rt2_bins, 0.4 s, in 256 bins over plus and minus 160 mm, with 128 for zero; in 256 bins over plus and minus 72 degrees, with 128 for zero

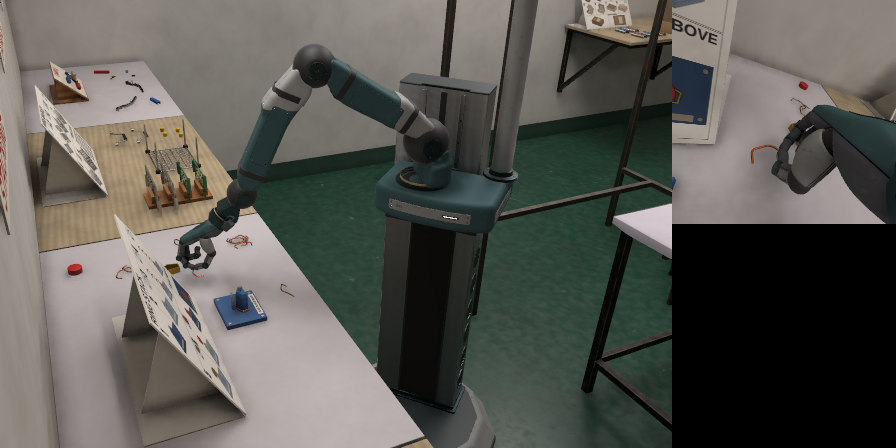R 420 -467 27, 24 7 -97, 29 -96 1, 0, tips 18 39 106, 19 52 107, 7 45 63. Base. Camera 1541 435 916, -80 -37 -47, -42 91 2

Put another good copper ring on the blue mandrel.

0 148 184 157 124 123 138 255 129 129 128 128 128 128 128 128 128 128 128 128
